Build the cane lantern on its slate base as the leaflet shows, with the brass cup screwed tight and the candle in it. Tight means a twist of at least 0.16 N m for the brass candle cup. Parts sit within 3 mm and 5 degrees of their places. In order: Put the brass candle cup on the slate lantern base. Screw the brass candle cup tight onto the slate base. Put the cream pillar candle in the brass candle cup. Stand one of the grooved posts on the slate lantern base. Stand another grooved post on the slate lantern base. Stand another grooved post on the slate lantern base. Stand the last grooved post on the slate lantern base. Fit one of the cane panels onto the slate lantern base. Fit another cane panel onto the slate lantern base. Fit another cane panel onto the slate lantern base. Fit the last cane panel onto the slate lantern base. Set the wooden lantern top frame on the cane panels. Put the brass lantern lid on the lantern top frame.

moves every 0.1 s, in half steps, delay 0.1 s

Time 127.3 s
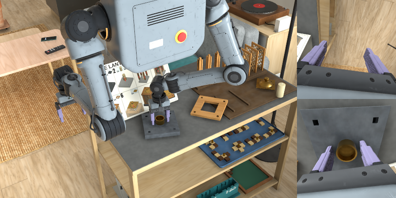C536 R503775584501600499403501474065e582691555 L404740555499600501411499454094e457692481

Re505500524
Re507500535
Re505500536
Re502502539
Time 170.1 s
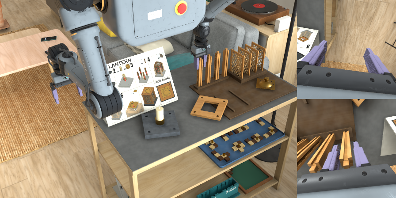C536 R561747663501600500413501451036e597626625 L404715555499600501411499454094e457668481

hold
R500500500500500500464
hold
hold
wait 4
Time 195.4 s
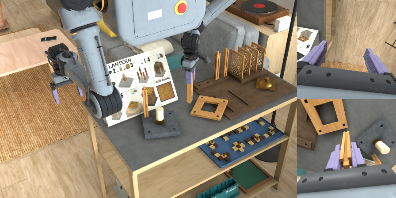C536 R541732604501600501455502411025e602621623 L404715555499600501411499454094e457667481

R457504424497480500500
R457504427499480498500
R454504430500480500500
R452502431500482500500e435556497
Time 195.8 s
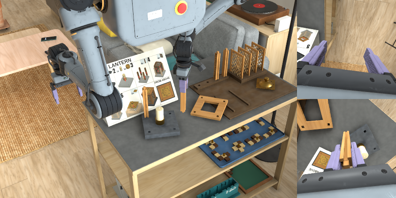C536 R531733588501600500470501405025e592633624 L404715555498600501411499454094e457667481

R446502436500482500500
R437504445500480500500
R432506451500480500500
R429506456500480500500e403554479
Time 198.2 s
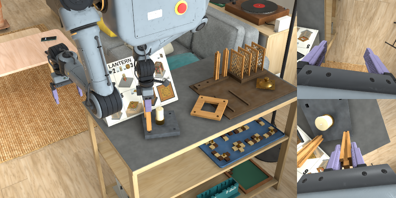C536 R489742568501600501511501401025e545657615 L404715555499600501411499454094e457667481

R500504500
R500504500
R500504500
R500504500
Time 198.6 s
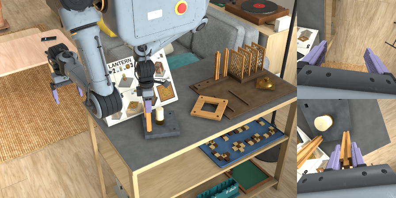C536 R489743568501600501511501401025e546657615 L404715555499600501411499454094e457667481

R500504500
R500504500e495496504
R500504500
R500504500
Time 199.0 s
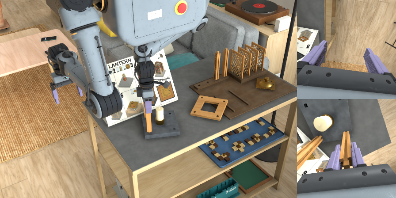C536 R489744568501600501511501401025e545657616 L404715555499600501411499454094e457667481

R502504499
R502506499
R500506500
R500504500
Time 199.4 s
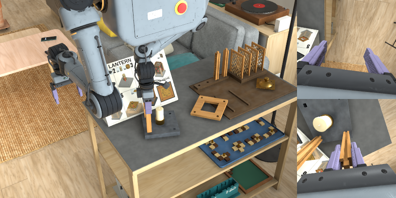C536 R489745568501600501511501401025e545657616 L404715555499600501411499454094e457667481

R500504500
R500504500
R500504500
R500504500
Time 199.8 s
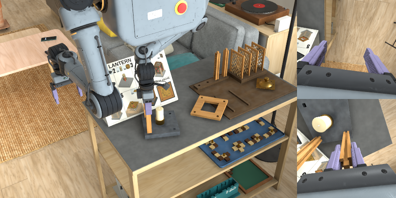C536 R489746568501600501511501401025e545657616 L404715555499600501411499454094e457667481

hold
R500506500
R500508500
R500500500
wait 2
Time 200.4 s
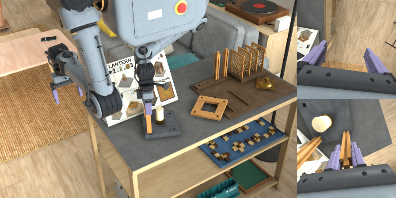C536 R489746568501600501511501401025e545657615 L404715555499600501411499454094e457667481

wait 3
R502500499500500500515
R502500499500500500514
hold
R500500500
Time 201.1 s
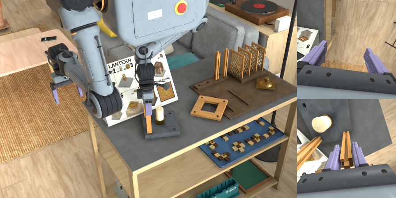C536 R489746567501600501511501401038e545657616 L404715555499600501411499454094e457667481

hold
hold
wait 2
R500488500
R500472500
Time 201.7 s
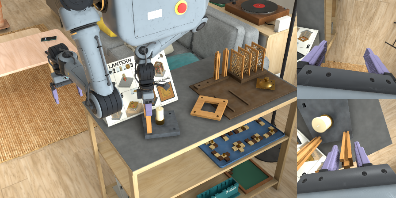C536 R489746568501600501511501401039e545657616 L404715555499600501411499454094e457667481

R500454500
R501438502e480488513
R501426502e460474530
R505422509e440448553
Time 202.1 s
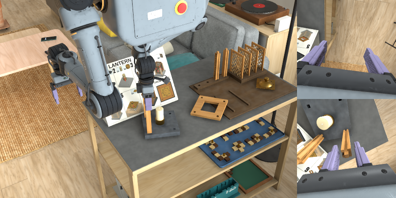C536 R489736567501600501511501401039e544656617 L404715555499600501411499454094e457667481

R524444527502508499500e460432566
R541470547502516499500e503430566
R555490559499522498500e534428564
R558498566499522498500e558434556
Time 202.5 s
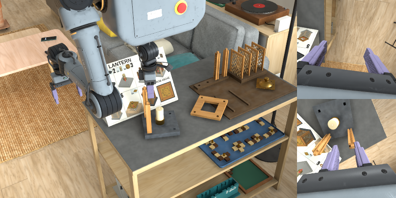C536 R494724573500600502505502400039e538643630 L404715555499600501411499454094e457667481

R558498569499522498500
R560498568500524500503
R561500567500524500500
R560500568500522500500e600454506
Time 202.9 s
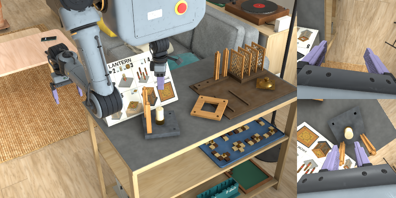C536 R507724588501600501487501401039e556631639 L404715555499600501411499454094e457667481

R557500567500522500500
R558500569500524500495
R560500568500524500500
R558500566500522500500
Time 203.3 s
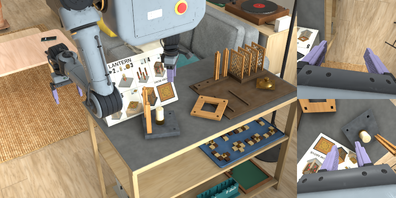C536 R520723603501600501470501405042e578622639 L404715555499600501411499454094e457667481

R558500566500522500505
R560498565500522500500e563458477
R561500567500522500500
R560500568500524500500
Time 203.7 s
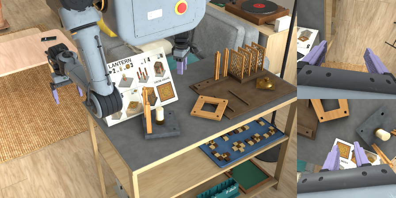C536 R534723618502600500454501411037e594613634 L404715555499600501411499454094e457667481

R560500568500524500500
R560500568500522500500
R557500567500522500500
R558500566500524500500
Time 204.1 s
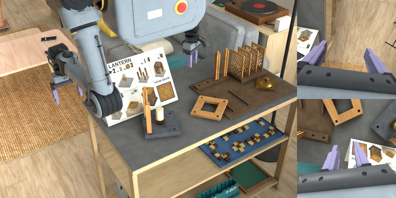C536 R547723633502600500438501421037e604606628 L404715555499600501411499454094e457667481

R560500568502524499500
R561500567502522499503
R560500565500522500500
R560498565500524500500
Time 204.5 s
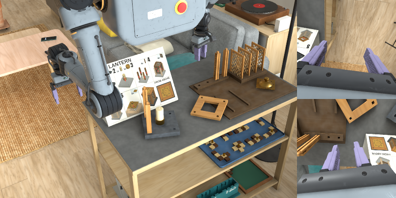C536 R560723648502600500425501433037e608603625 L404715555499600501411499454094e457667481

R560498565500524500497
R560500565500522500500e498492504
R560504565502516499500
R558506566502508499506
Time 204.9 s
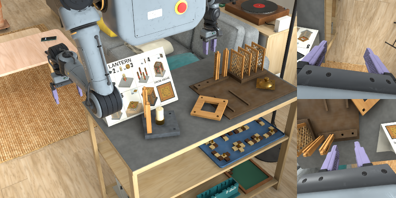C536 R574723662502600499415501448040e609601624 L404715555499600501411499454094e457667481

R553508555500504500500
R541508547
R527506532
R516504521
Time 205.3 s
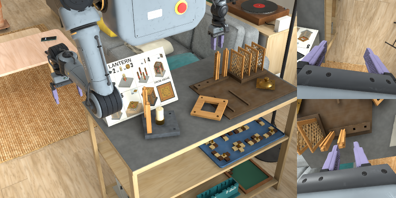C536 R586725675501600499413501452036e606603627 L404715555499600501411499454094e457667481

R507502510
hold
hold
R500508500
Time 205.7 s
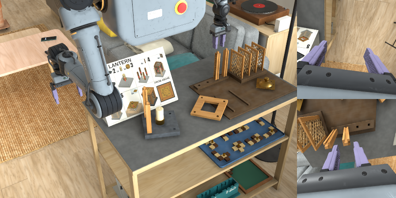C536 R588725677502600499413501451036e605604628 L404715555499600501411499454094e457667481

R500516503
R498526501
R498534501
R498542501
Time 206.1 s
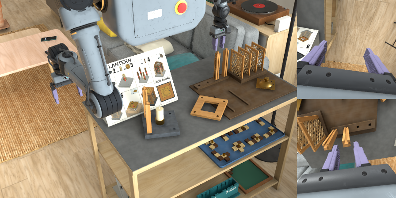C536 R588729678502600499413501451036e603606629 L404715555499600501411499454094e457667481

R500546500
R500548500
R500546500e471528512
R500540500
